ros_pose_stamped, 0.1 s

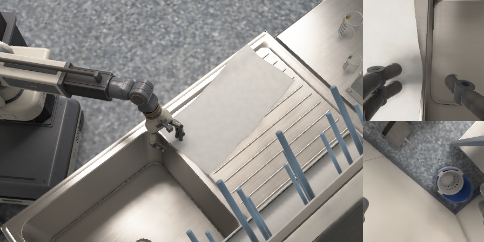R 629 23 1023, 0 0 -100, 0 100 0, 126, tips 0 -75 146, 12 74 147, -12 74 147. L 216 794 926, 30 38 -87, 71 -70 -6, 50, tips 0 34 146, 12 -33 147, -12 -33 147. Camera 808 888 2418, -41 -4 -91, -9 100 0
right_pose: {position: {x: 0.6291, y: 0.0231, z: 1.0229}, orientation: {x: 0.000, y: -1.000, z: 0.001, w: 0.001}}
right_gripper: {position: 0.1261}
right_thumb: {thumb_x: 0.0000, thumb_y: -0.0749, thumb_z: 0.1456}
right_index: {index_x: 0.0115, index_y: 0.0736, index_z: 0.1467}
right_middle: {middle_x: -0.0115, middle_y: 0.0736, middle_z: 0.1467}
left_pose: {position: {x: 0.2162, y: 0.7937, z: 0.9258}, orientation: {x: -0.896, y: -0.366, z: -0.218, w: 0.124}}
left_gripper: {position: 0.0501}
left_thumb: {thumb_x: 0.0000, thumb_y: 0.0339, thumb_z: 0.1458}
left_index: {index_x: 0.0115, index_y: -0.0333, index_z: 0.1470}
left_middle: {middle_x: -0.0115, middle_y: -0.0333, middle_z: 0.1471}

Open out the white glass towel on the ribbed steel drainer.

right_pose: {position: {x: 0.6290, y: 0.0232, z: 1.0229}, orientation: {x: 0.000, y: -1.000, z: 0.000, w: 0.000}}
left_pose: {position: {x: 0.2160, y: 0.7939, z: 0.9161}, orientation: {x: -0.896, y: -0.366, z: -0.218, w: 0.124}}
left_gripper: {position: 0.0496}
left_thumb: {thumb_x: 0.0000, thumb_y: 0.0340, thumb_z: 0.1458}
left_index: {index_x: 0.0115, index_y: -0.0334, index_z: 0.1469}
